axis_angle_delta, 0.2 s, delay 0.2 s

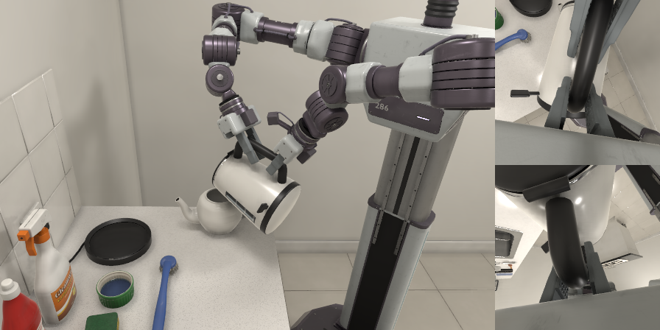R 388 -239 281, -4 62 -79, -100 -9 -2, 24. L 382 -200 270, 3 -53 -85, -100 -9 2, 23. Camera 1037 280 740, -66 -57 -49, -67 74 5

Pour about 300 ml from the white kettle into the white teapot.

right position: 0.0 -0.2 0.2; rotation: -0.34 0.09 -0.94 0.3; gripper: 0.0
left position: -0.1 0.2 0.2; rotation: -0.51 -0.37 -0.78 0.1; gripper: 0.0
